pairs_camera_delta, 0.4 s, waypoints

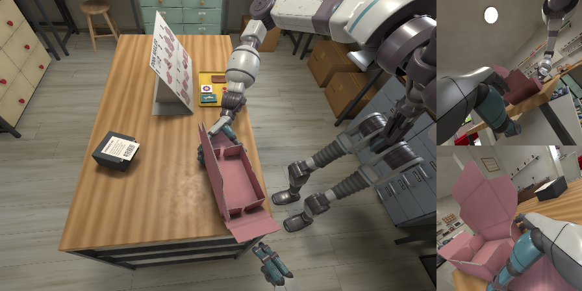R 24 41 856, 28 95 -13, -91 22 -34, 119, tips 34 -24 148, 34 162 133, 7 148 150. L 139 353 655, -45 -32 83, 21 87 45, 86, tips 21 -4 153, 30 -111 155, 6 -111 155. Base. Camera 1574, 6 -56 -83

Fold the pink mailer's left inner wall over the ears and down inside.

R: position x=+0 y=+1 z=+0 rotation rx=+0.0 ry=+0.0 rz=-0.1 thumb thumb_x=-1 thumb_y=+1 thumb_z=+1 index index_x=+0 index_y=+0 index_z=+0 middle middle_x=+0 middle_y=-2 middle_z=+1 | L: position x=+5 y=-21 z=-9 rotation rx=+0.1 ry=+0.0 rz=+0.1 grip=-32 thumb thumb_x=+0 thumb_y=-16 thumb_z=+0 index index_x=+0 index_y=+14 index_z=+0 middle middle_x=+0 middle_y=+15 middle_z=+0 | base forward=+0 left=+0 turn_left=+0.0
